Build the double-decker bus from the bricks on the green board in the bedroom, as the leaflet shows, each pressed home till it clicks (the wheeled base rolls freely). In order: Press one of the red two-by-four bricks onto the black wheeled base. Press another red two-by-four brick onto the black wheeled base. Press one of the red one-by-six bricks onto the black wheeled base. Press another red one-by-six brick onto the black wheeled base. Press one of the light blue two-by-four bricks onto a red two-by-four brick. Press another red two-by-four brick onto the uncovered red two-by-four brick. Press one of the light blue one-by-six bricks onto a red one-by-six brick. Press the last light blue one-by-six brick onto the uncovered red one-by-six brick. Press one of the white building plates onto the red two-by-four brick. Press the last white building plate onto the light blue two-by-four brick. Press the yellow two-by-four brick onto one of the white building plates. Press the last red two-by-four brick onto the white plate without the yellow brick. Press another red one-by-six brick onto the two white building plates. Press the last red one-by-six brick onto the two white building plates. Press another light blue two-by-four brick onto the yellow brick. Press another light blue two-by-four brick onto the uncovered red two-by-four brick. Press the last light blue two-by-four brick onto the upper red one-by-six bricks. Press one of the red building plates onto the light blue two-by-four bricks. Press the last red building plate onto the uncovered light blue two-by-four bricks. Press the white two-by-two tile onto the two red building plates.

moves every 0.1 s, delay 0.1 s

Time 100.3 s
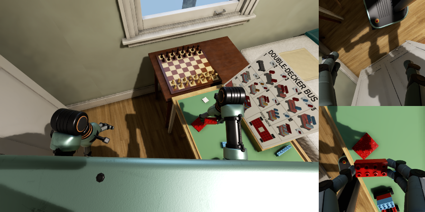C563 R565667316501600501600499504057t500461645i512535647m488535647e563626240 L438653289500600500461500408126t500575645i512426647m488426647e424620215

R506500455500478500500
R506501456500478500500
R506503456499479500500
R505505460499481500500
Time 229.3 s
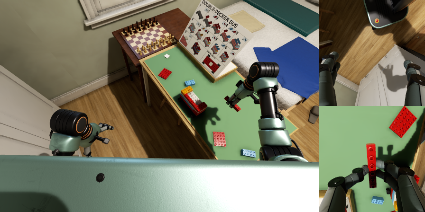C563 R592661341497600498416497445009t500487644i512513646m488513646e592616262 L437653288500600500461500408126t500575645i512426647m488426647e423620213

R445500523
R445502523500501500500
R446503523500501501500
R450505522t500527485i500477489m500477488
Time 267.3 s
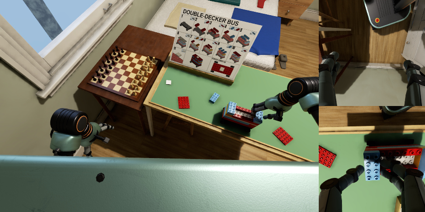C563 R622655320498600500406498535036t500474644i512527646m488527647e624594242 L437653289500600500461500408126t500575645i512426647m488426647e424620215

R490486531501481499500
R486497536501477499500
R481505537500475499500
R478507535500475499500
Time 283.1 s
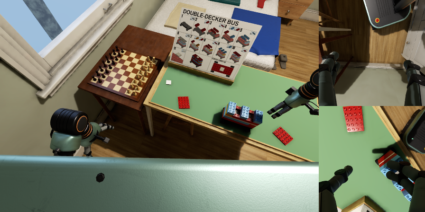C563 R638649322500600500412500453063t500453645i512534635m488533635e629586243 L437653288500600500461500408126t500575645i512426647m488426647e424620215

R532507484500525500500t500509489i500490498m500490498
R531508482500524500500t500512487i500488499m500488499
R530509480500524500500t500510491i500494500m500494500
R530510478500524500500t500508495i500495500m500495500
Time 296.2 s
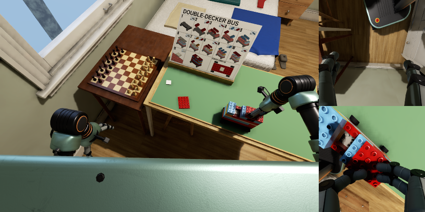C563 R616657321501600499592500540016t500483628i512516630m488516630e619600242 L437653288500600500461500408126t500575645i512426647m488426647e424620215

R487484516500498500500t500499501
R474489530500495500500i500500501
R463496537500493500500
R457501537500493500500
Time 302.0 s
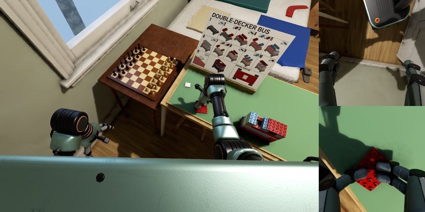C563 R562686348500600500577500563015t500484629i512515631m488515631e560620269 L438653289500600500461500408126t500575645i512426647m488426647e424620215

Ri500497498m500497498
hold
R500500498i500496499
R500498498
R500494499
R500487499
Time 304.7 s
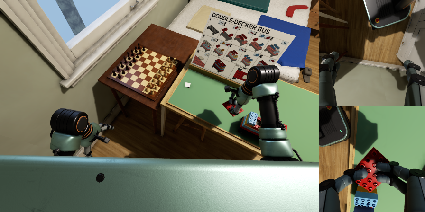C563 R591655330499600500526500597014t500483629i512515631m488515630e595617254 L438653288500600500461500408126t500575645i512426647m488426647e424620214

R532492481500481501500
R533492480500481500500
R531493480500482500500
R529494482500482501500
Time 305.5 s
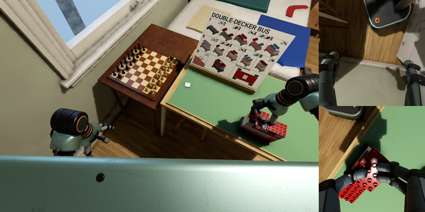C563 R615651316498600500477500597014t500483629i512515631m488515630e627590238 L437653289500600500461500408126t500575645i512426647m488426647e424620215

R504501497500497500500
Ri500496497m500497500
hold
hold
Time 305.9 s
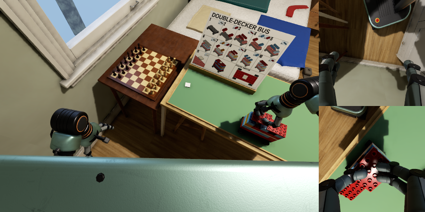C563 R617651315498600499472500596015t500483629i512515631m488515630e629586237 L437653289500600500461500408126t500575645i512426647m488426647e424620215

hold
hold
R498498499
R497498499
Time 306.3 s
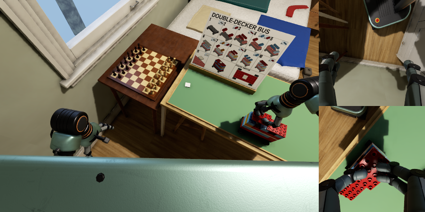C563 R617651315498600499472500596014t500483629i512515630m488515631e629586237 L437653289500600500461500408126t500575645i512426647m488426647e424620215

hold
R499499499
hold
R500500499
R499504498502501496500
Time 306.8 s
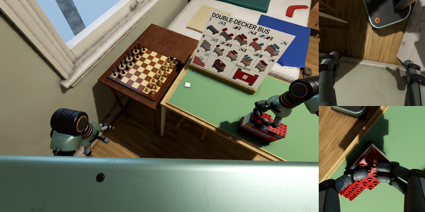C563 R617651315498600499472500596014t500483629i512515630m488515631e629586237 L437653289500600500461500408126t500575645i512426647m488426647e424620215

R499508497504501493500
R499508497503501494500
R499505498
Rm500497498
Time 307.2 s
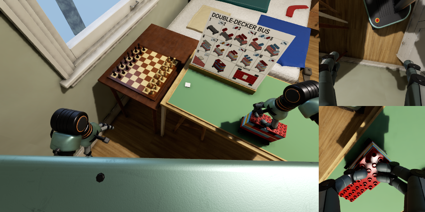C563 R617654315505600503473499596014t500483629i512515630m488515631e628589235 L438653289500600500461500408126t500575645i512426647m488426647e424620215

hold
hold
R500500500
R500501500
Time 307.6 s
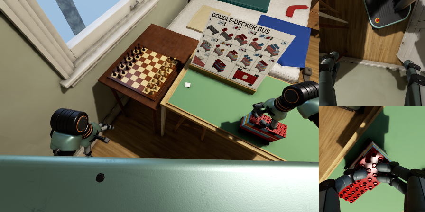C563 R617655315505600503473499596014t500483629i512515630m488515631e627589235 L437653289500600500461500408126t500575645i512426647m488426647e424620215

R500502500
hold
hold
R500499499
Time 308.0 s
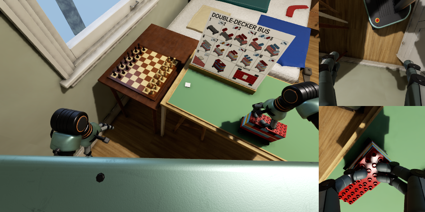C563 R617656315505600503473499596014t500483629i512515630m488515631e627590235 L437653289500600500461500408126t500575645i512426647m488426647e424620215

hold
R499501498
R499502499
R499502499
Ri500497499m500496498
hold
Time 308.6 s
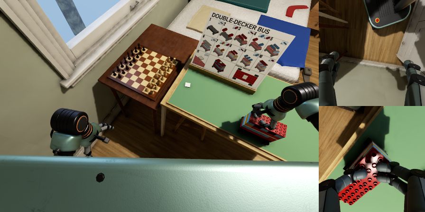C563 R617656315505600503473499596015t500483629i512515630m488515631e626591235 L438653289500600500461500408126t500575645i512426647m488426647e424620215

hold
R500505499
R500508499
R500511499
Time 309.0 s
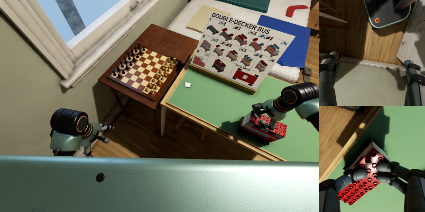C563 R617657315505600503473498596015t500483629i512515630m488515631e626592235 L438653289500600500461500408126t500575645i512426647m488426647e424620215

R501514499
R502516499
R503518498
R503519498
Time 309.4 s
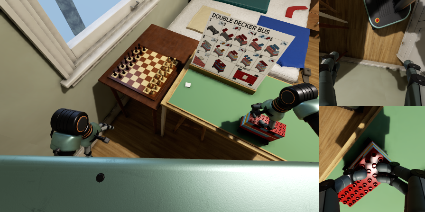C562 R618658316506600504473498596015t500483628i512515629m488515630e626593236 L438653289500600500461500408126t500575645i512426647m488426647e425620216

R502521498
R503522498
hold
hold
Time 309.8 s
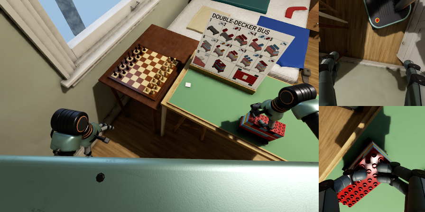C562 R618658317506600504473498596015t500483626i512516628m488516630e626595237 L438653289501600500461500408126t500575645i512426647m488426647e426620216

R504521497
R504516497
R503511497
R503507498
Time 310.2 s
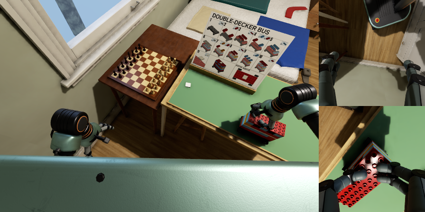C562 R618658316506600504473498596015t500483627i512516628m488516630e626594236 L438653289500600500461500408126t500575645i512426647m488426647e426620216

R502503498
hold
R501503499
hold
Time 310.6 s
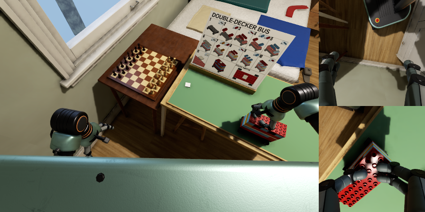C563 R617657315505600503473498596015t500483628i512515629m488515631e626592235 L438653289500600500461500408126t500575645i512426647m488426647e424620215

hold
hold
hold
R500502499t500502500i500498500m500498499
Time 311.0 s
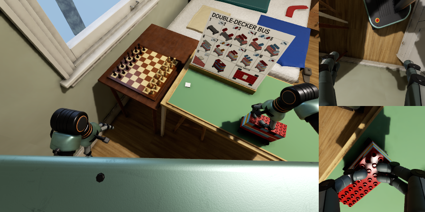C563 R618657315505600503473498596015t500483628i512515630m488515631e626592235 L438653289500600500461500408126t500575645i512426647m488426647e424620215

R500500499t500500499i500499500m500499500
Rt500499500i500501500m500501500
R500498499
R499491500
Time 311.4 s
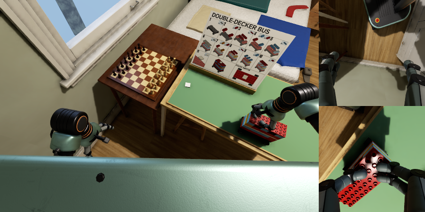C563 R617657315505600503473499596015t500483628i512515630m488515631e626592235 L437653289500600500461500408126t500575645i512426647m488426647e424620215

R496485502500502500500m500501500
R487486511500510500500t500500501m500501500
R476492520501518501500t500499501i500501501
R469499526501522502500
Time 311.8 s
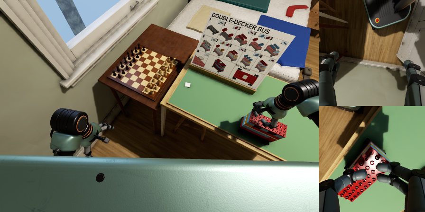C563 R615653317505600503478499598017t500483628i512516630m488517631e625592237 L437653289500600500461500408126t500575645i512426647m488426647e424620215

R468503526500523501500
R468506526500523501500
R467508527501523501500
R468509527501523501500
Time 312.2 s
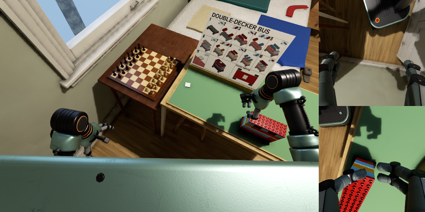C563 R603654327503600502510498599018t500482629i512517630m488517631e607611248 L438653288500600500461500408126t500575645i512426647m488426647e424620215

R469509525500523500500
R469510525500523501500
R468511526501523501500
R469511526501523501500
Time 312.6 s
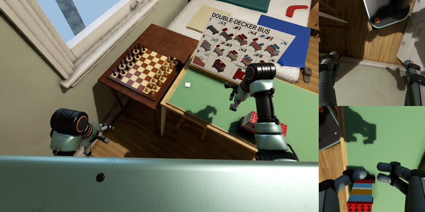C563 R589659340502600501546499589018t500482629i512517630m488517631e584619263 L438653288500600500461500408126t500575645i512426647m488426647e424620214

R469512526500523501500
R470513526500523500500
R469514526501522500500
R469515525501522501500
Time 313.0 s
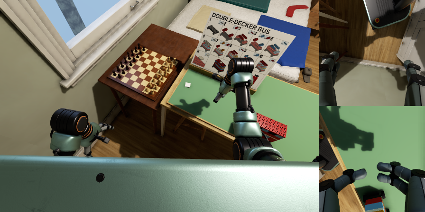C563 R576665351501600500573499569018t500482629i512517630m488517631e570618274 L438653288500600500461500408126t500575645i512426647m488426647e424620214

R471516524500521501500
R477520520500518501500
R483523514501513500500
R491522507501507500500
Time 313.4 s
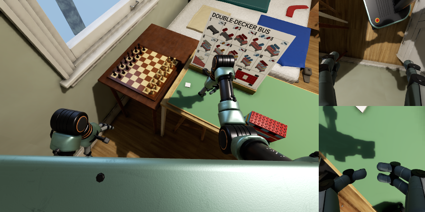C563 R565672360500600499589500546018t500482629i512517630m488517631e562614282 L438653288500600500461500408126t500575645i512426647m488426647e424620214

R497516501
R500509499
hold
hold
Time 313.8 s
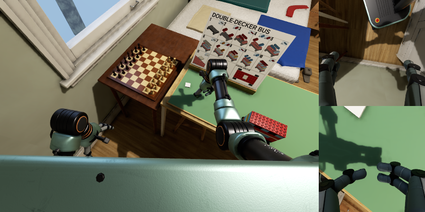C563 R563678362500600500590500543018t500482629i512517630m488517631e561613282 L438653288500600500461500408126t500575645i512426647m488426647e424620214

hold
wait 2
R502499499
hold
hold
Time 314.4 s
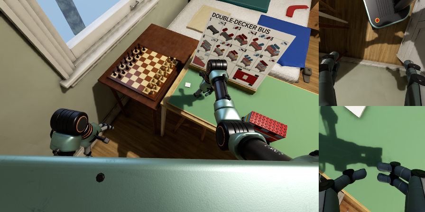C563 R564679362500600500590500543018t500482629i512517630m488517631e562613282 L438653288500600500461500408126t500575645i512426647m488426647e424620214

hold
B504500505
B516500518
B531500534
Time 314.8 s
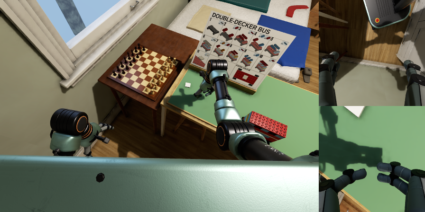C562 R564678362500600500590500543018t500482629i512517630m488517631e561613285 L438653289500600500461500408126t500575645i512426647m488426647e424620216

B541501542
B540501541
B527500528
hold
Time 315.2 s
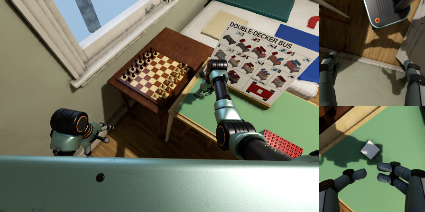C563 R564679362500600500590500543018t500482629i512517630m488517631e561613282 L438653288500600500461500408126t500575645i512426647m488426647e424620214

hold
hold
hold
hold
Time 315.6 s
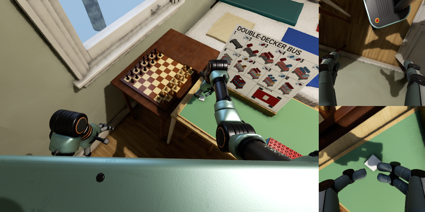C562 R564678362500600501590499543018t500482629i512517630m488517631e562614283 L438652288500600500461500408126t500575645i512426647m488426647e424620214

hold
hold
hold
hold
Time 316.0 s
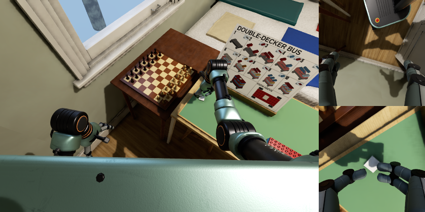C563 R564679361500600500590500543018t500482629i512517630m488517631e562613281 L438653288500600499461499408126t500575645i512426647m488426647e424620213

hold
R500501499t500497500i500503500m500503499
R500504500t500488500i500512500m500512499
R499504499i500511500m500511500
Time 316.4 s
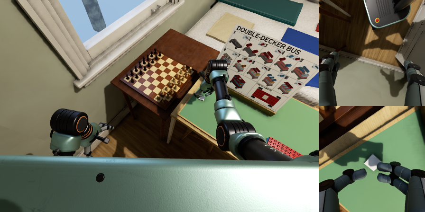C563 R564679362500600500590500543019t500481629i512517630m488517631e562613283 L438653288500600500461500408126t500575645i512426647m488426647e424620215

R499504498500501500500
R500509497
R500514498t500499501
R500513499
